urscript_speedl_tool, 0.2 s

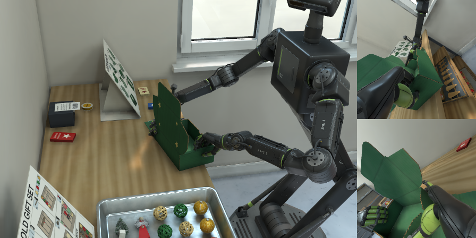R -4 928 1515, 47 14 -87, -88 0 -48, 96, tips 14 -36 107, 27 143 97, 3 128 121, -18 145 97, -39 124 85. L 123 934 1319, -49 87 9, 39 31 -87, 3, tips 12 -44 120, 20 -60 125, 3 -63 126, -13 -75 122, -29 -62 110. Base. Camera 1791, 1 51 86, 100 -2 0

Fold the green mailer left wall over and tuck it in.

speedl(in_tool([0.000, 0.000, 0.000, 0.00, 0.00, 0.00]), a=5) # right
rq_move(0) # right
set_thumb([0.000, 0.000, 0.000]) # right
set_index([0.000, 0.000, 0.000]) # right
set_middle([0.000, 0.000, 0.000]) # right
set_ring([0.000, 0.000, 0.000]) # right
set_little([0.000, 0.000, 0.000]) # right
speedl(in_tool([-0.010, -0.015, -0.014, 0.02, -0.07, 0.02]), a=5) # left
rq_move(255) # left
set_thumb([0.000, 0.000, 0.000]) # left
set_index([0.000, 0.000, 0.000]) # left
set_middle([0.000, 0.000, 0.000]) # left
set_ring([0.000, 0.000, 0.000]) # left
set_little([0.000, 0.000, 0.000]) # left
set_base([0.000, 0.000, 0.00])
